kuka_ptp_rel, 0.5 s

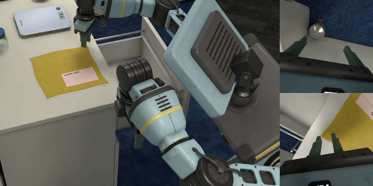R joints 5 89 39 76 87 -98 27, 397 -692 861, 1 0 -100, 66 75 1, 30. L joints 148 2 -75 75 -70 110 -100, 465 -42 1069, 0 0 -100, 0 100 0, 110. Torso joints 291. Camera 813 730 2064, -30 -64 -71, -93 37 6

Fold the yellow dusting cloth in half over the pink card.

R: PTP_REL {A1 -0.23, A2 0.41, A3 -0.51, A4 -1.49, A5 0.67, A6 0.64, A7 0.22}
